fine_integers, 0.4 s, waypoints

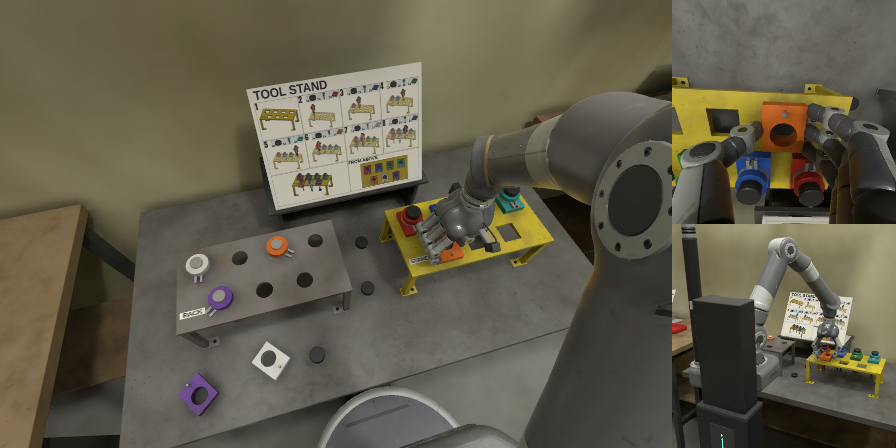R 506 -205 177, -1 1 -100, 1 100 1, 53, tips 0 -39 176, 30 37 178, 0 37 178, -30 37 178. Base. Camera 222 151 839, 52 -14 -84, -27 -96 0
50582,-20545,17684,-208,-31347,-193,5270,0,-3936,17576,3034,3664,17806,0,3664,17820,-3034,3680,17800,0,0,0

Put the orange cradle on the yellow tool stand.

50689,-20637,17589,-197,-31359,-184,3785,0,-2367,17259,3034,2835,17671,0,2830,17708,-3034,2846,17666,0,1,-2
